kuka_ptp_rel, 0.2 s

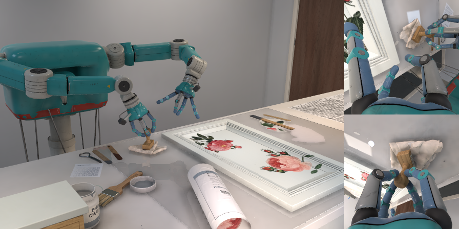R joints 89 -1 -73 56 81 -62 -83, 478 193 77, 17 39 -91, -92 39 0, 21, tips 0 -16 122, 16 0 123, 0 18 122, -18 0 122. L joints 57 86 -59 99 -57 65 -39, 455 350 128, 10 -54 -84, 50 -70 51, 22, tips 0 18 123, 93 0 112, 0 -18 123, -94 0 110. Torso joints 485. Camera 1605 -476 566, -78 54 -30, 57 82 1

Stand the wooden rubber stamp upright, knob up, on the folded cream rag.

R: PTP_REL {A1 -0.08, A2 -0.31, A3 -0.06, A4 -0.38, A5 -0.07, A6 0.14, A7 -0.10}
R: GRIP(5.3)
L: GRIP(22.2)
